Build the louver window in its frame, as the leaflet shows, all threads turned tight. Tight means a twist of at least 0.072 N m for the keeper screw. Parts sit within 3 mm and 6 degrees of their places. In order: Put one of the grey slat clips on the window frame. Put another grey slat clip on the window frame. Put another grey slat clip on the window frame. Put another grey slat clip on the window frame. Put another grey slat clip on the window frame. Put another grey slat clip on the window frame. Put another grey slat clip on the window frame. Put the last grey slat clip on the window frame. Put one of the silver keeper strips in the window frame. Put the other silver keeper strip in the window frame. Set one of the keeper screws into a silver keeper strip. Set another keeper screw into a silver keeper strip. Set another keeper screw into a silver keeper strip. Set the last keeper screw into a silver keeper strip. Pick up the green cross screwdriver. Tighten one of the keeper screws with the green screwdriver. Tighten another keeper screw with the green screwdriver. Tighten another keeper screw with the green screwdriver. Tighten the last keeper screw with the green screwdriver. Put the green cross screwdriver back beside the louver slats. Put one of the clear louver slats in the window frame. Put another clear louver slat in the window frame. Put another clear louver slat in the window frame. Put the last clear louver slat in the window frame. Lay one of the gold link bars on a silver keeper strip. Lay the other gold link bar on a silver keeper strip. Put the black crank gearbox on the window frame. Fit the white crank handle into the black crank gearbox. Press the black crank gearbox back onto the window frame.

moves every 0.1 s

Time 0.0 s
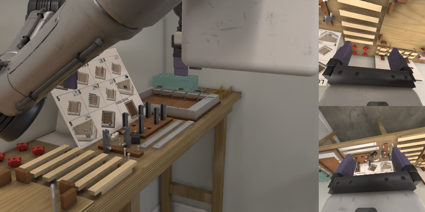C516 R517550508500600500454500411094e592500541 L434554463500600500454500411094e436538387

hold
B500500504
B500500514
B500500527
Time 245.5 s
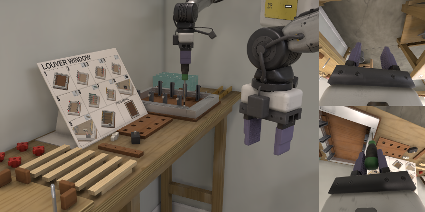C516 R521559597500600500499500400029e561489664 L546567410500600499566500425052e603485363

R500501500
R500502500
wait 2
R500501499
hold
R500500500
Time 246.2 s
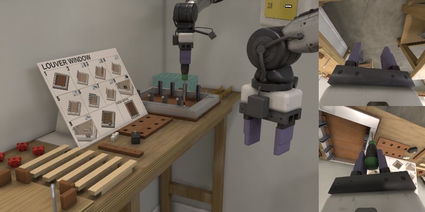C516 R520559597500600500499500400029e560490664 L546567410500600499566500425052e603485363

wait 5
R500501500
hold
hold
hold
R501502500
hold
hold
R501501500
hold
R500501500
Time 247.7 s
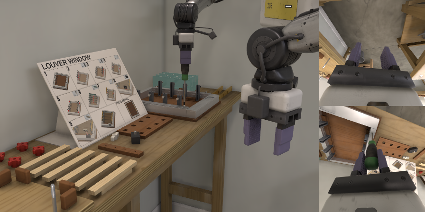C516 R521559597500600500499500400029e561489664 L546567410500600499566500425052e603485363

hold
R499502500
hold
hold
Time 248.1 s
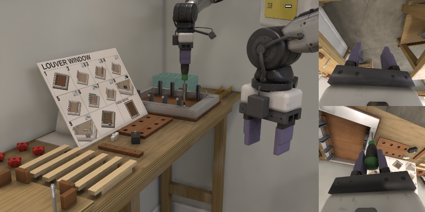C516 R520559597500600500499500400029e561490664 L546567410500600499566500425052e603485363

R500501500
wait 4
R500502499
hold
hold
R501501499
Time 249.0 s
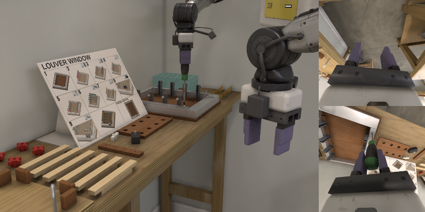C516 R520559597500600500499500400029e560490664 L546567410500600499566500425052e603485363

hold
R500501500
hold
R500502500
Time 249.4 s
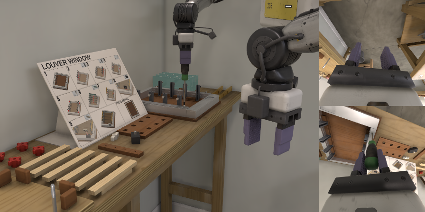C516 R520559597500600500499500400029e561490664 L546567410500600499566500425052e603485363

hold
R500501500
R500501501
hold
hold
R500502500
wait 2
R500501499
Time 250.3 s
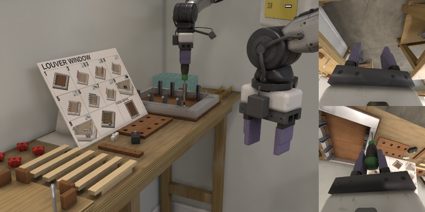C516 R520559597500600500499500400029e561490664 L546567410500600499566500425052e603485363

hold
hold
R500502500
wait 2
R500499500
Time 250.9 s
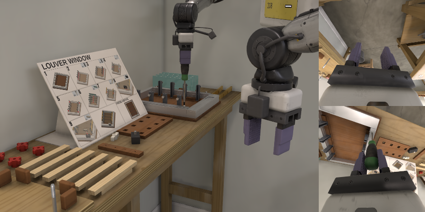C516 R520559597500600500499500400029e561490664 L546567410500600499566500425052e603485363

hold
R500498500
R500497500
hold
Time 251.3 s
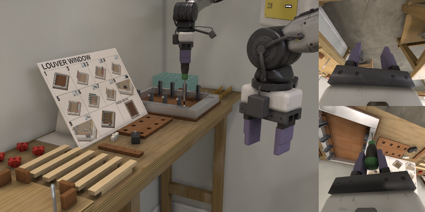C516 R520558597500600500499500400029e561489664 L546567410500600499566500425052e603485363

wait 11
R501500501
hold
hold
hold
hold
hold
hold
hold
R500499500
